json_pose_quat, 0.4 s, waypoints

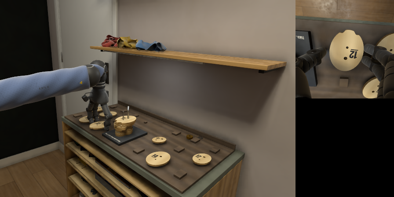R 882 -286 35, 3 0 -100, 25 97 1, 83, tips 0 -54 177, 15 52 178, -15 52 178. Base. Camera 178 -945 441, 83 48 -28, 50 -86 4
{"arm": {"position": [0.882, -0.286, 0.035], "rotation": [0.013, 0.125, 0.992, 0.002], "gripper": 0.083, "thumb": [0.000, -0.054, 0.177], "index": [0.015, 0.052, 0.178], "middle": [-0.015, 0.052, 0.178]}, "base": [0.000, 0.000, 0.000]}

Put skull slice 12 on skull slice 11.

{"arm": {"position": [0.882, -0.285, 0.035], "gripper": 0.058, "thumb": [0.000, -0.049, 0.177], "index": [0.015, 0.043, 0.178], "middle": [-0.015, 0.043, 0.178]}}
